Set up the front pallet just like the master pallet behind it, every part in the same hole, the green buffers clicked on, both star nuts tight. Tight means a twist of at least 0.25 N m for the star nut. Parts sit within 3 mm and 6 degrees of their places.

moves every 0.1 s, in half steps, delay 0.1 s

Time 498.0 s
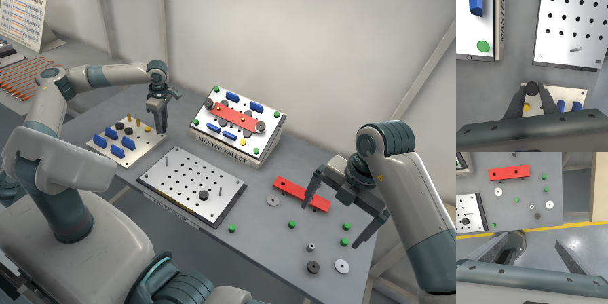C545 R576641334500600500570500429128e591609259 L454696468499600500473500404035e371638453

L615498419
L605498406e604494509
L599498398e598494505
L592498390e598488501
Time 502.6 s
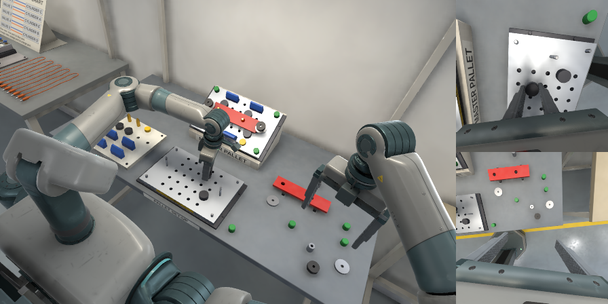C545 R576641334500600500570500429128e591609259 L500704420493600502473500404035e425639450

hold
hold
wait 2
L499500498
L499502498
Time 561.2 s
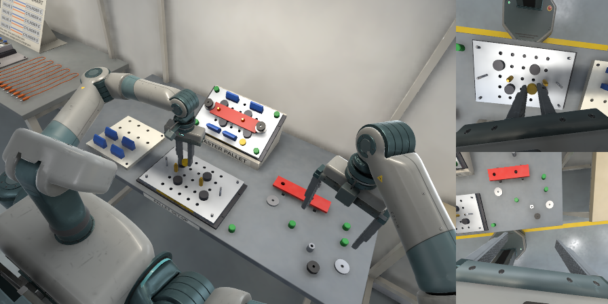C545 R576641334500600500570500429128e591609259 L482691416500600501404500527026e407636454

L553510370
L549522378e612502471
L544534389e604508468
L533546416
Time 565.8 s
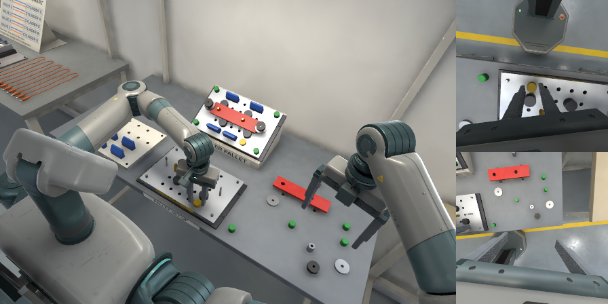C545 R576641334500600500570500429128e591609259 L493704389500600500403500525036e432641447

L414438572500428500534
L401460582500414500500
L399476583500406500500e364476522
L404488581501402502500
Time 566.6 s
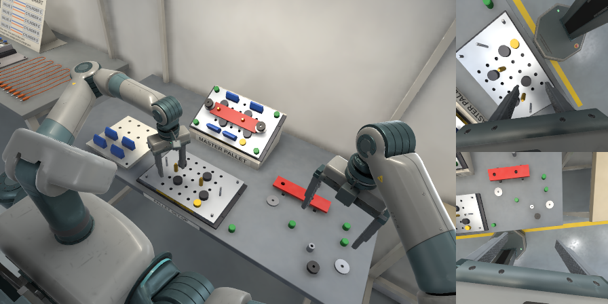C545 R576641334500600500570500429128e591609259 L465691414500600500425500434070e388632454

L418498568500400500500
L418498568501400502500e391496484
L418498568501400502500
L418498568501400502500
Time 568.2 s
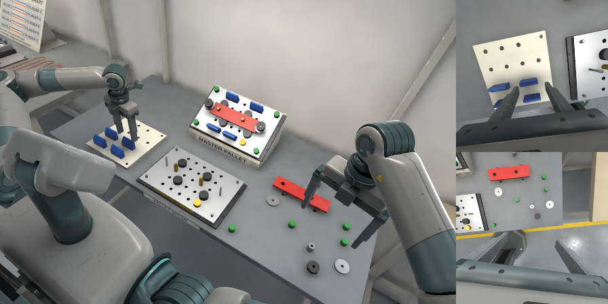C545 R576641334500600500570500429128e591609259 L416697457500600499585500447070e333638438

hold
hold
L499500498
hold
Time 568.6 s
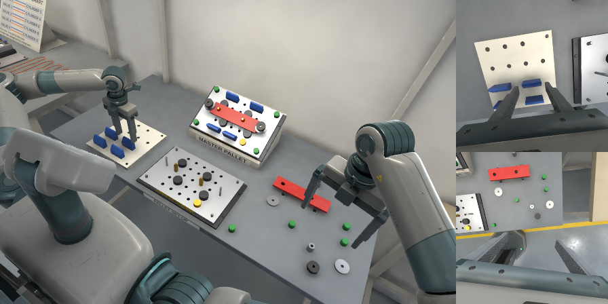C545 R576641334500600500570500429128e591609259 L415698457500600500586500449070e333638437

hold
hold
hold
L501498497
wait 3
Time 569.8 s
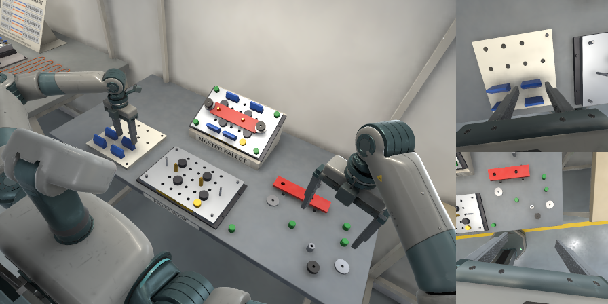C545 R576641334500600500570500429128e591609259 L415701457500600500586500449070e333639437

L499536498500500500500
L499524498
L499512498
hold
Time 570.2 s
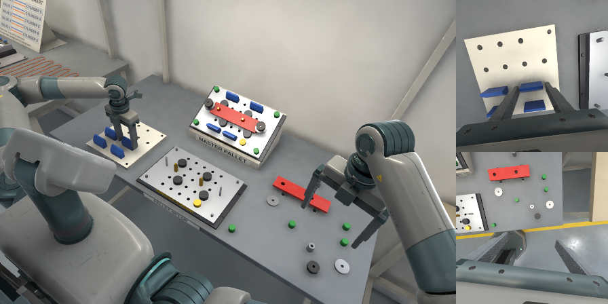C545 R576641334500600500570500429128e591609259 L415707457500600500586500449070e333642437

hold
L499500498500500500460
L499498498500500500460
L499498498500500500460
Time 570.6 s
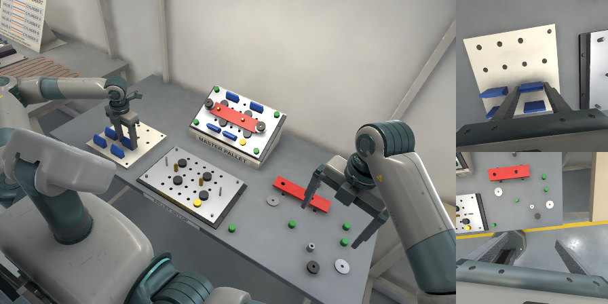C545 R576641334500600500570500429128e591609259 L415708457500600500586500449057e332642437

L499498498500500500490
L499498498500500500490
L499498498500500500490
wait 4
L499480498
L504462498
L520448506
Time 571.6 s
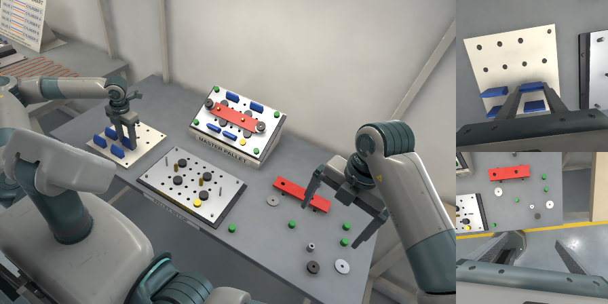C545 R576641334500600500570500429128e591609259 L415707457500600500586500449057e333642437

L543446518
L573456533e575472542
L600470544e598474551
L617480547e620476555
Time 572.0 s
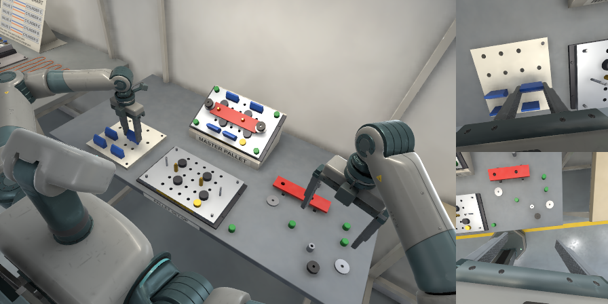C545 R576641334501600500570500429128e591609259 L425698462500600499586500449057e343637443

L628490543
L633494529
L635498513
L635498494
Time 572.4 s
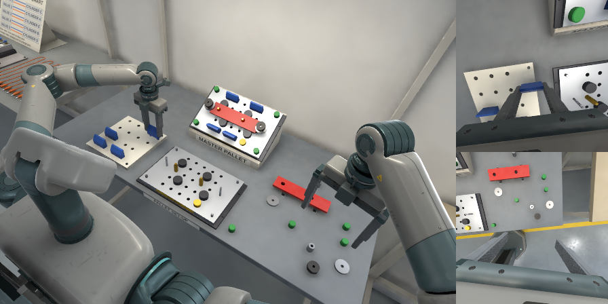C545 R576641334501600500570500429128e591609259 L446697468499600499586500449057e363635451

L634498477e626492524
L629498457e623488516
L622498440
L613498425
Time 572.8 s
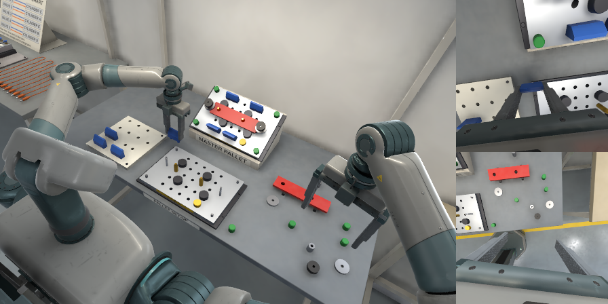C545 R576641334500600500570500429128e591609259 L468697462499600500586501449057e383633454

L607498414
L603498407
L601500406e610492492
L600500404
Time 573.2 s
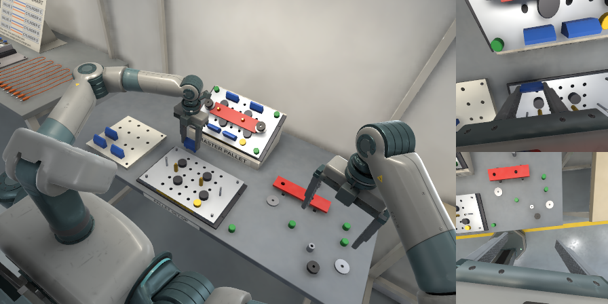C545 R576641334500600500570500429128e591609259 L485697448499600500586501449057e401633454

L598500405
L594500409
L588502416
L575504426
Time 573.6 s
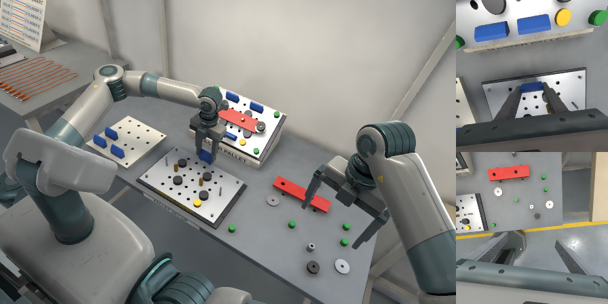C545 R576641334500600500570500429128e591609259 L500698435499600500586501449057e414631452

L559508440
L537514460
L519516479
L507514491
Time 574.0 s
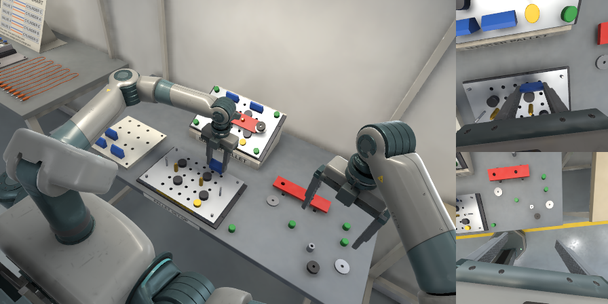C545 R576641334500600500570500429128e591609259 L509699426499600500586501449057e427632448

hold
hold
hold
hold
hold
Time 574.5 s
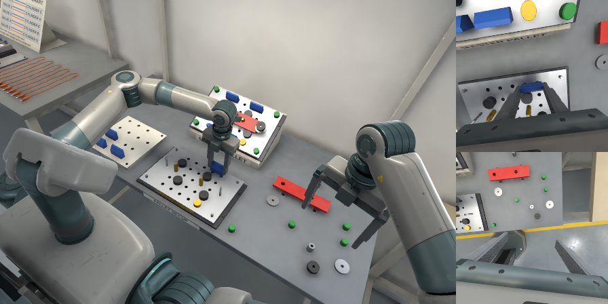C545 R576641334500600500570500429128e591609259 L510701425500600500586500449057e428634448

hold
L496496500
hold
hold
L496498500
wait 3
L496502502e502498499
L496504502
L496508502
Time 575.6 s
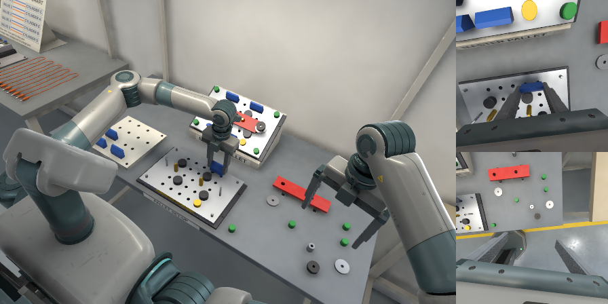C545 R576641334500600500570500429128e591609259 L510701425500600500586500449057e428633448

L497510499
L497512499
L497512499
L497512499
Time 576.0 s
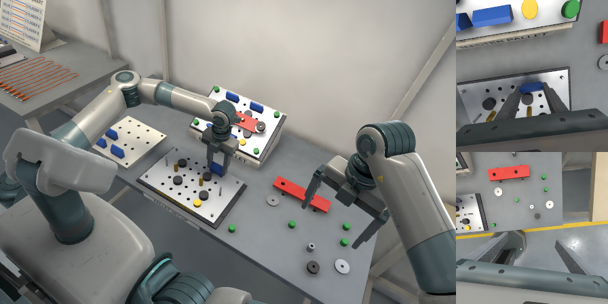C545 R576641334500600500570500429128e591609259 L510703426500600500586500449057e428634448

L497512499
L497510499
L497508499
hold
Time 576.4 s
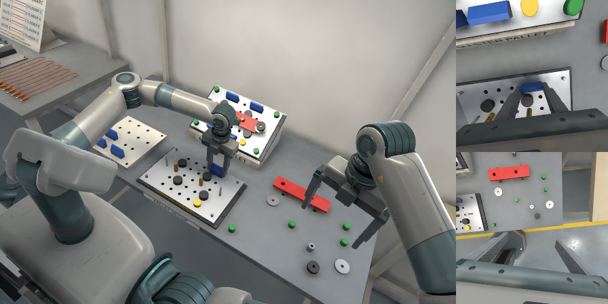C545 R576641334500600500570500429128e591609259 L510705426500600500586500449057e428635448

L497504499
hold
hold
L496502500500500500510
L496500500500500500509
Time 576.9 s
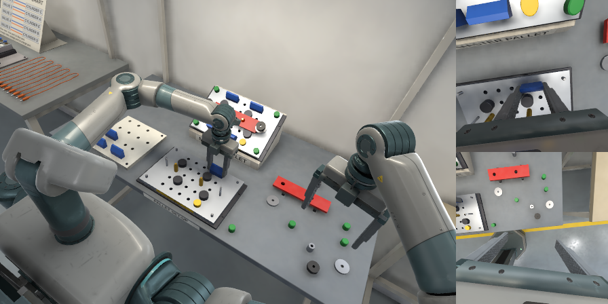C545 R576641334500600500570500429128e591609259 L510705426500600500586500449059e428636448

hold
hold
L497496499
hold
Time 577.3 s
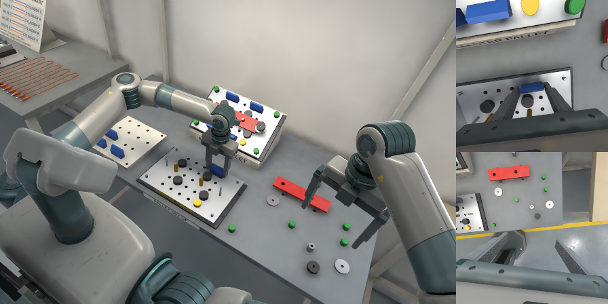C545 R576641334500600500570500429128e591609259 L509705426500600500586500449066e427636449

hold
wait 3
L497480499
L494460501
L485444505
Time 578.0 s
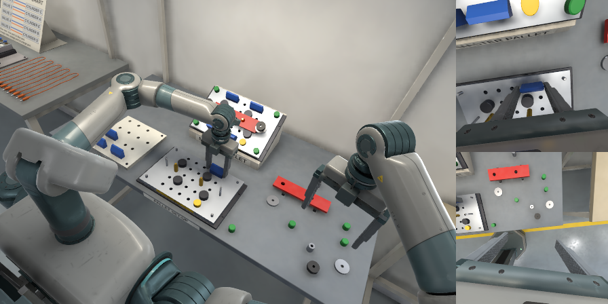C545 R576641334500600500570500429128e591609259 L509704426500600500586500449066e427634448

L468442512
L438452523
L406466534e411480521
L380478546
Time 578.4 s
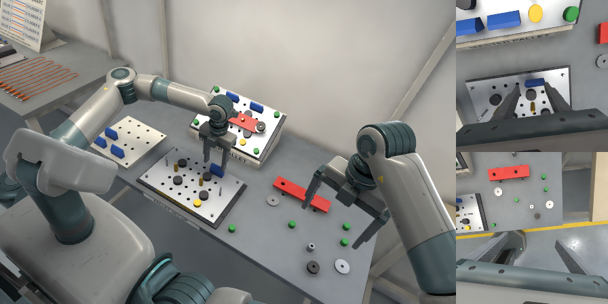C545 R576641334500600500570500429128e591609259 L504696428500600500586500449066e419630450

L368486549500500500504
L364492548
L364496548
L364498548e366506504
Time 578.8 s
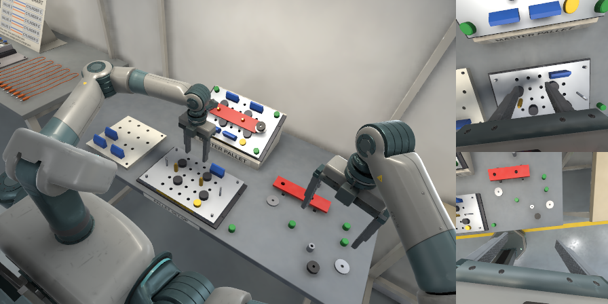C545 R576641334500600500570500429128e591609259 L483694436501600500586500449070e397630454

L364500548
L365498550
L365498550
L365498550
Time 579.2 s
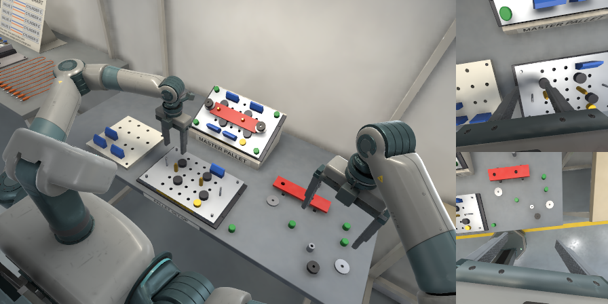C545 R576641334500600500570500429128e591609259 L464694443500600500586500449070e380631453

L364498548
L364498548e375512463
L364498548e379510457
L363498551
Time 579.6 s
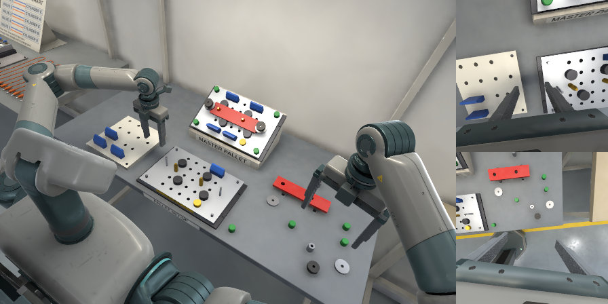C545 R576641334500600500570500429128e591609259 L443694451501600500586500449070e357634449

L365498550
L365500550
L367502549
L370504548
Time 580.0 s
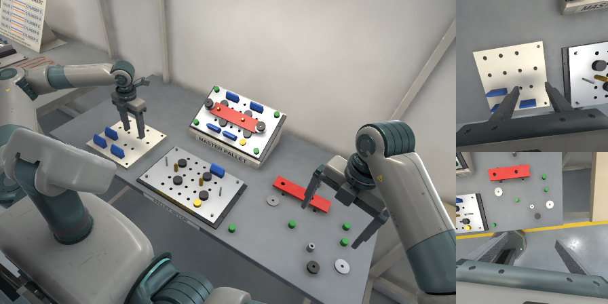C545 R576641334500600500570500429128e591609259 L418694461501600500586499449070e334637438

L379506544
L396510537
L416516528
L443520518
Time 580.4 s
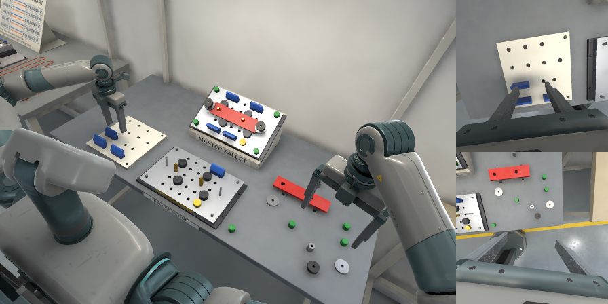C545 R576641334500600500570500429128e591609259 L399695468501600500586499449070e323641430

L467520510
L486514504
hold
hold
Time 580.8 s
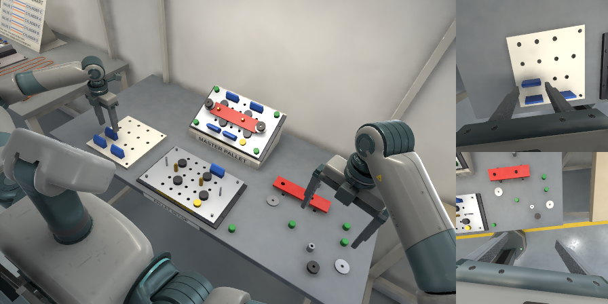C545 R576641334500600500570500429128e591609259 L393698470500600500586500449070e320642428

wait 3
L501500497
hold
hold
L501498497
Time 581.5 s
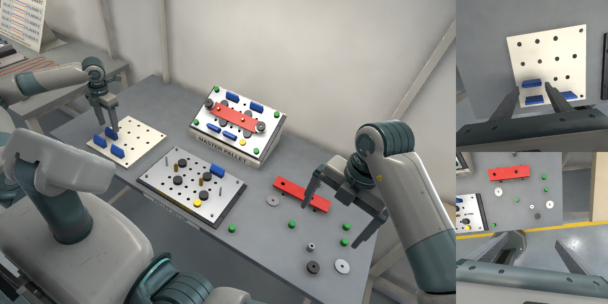C545 R576641334500600500570500429128e591609259 L394699470500600500586500449070e320642428

hold
hold
L499514498
L497528499e503500501
L497542499
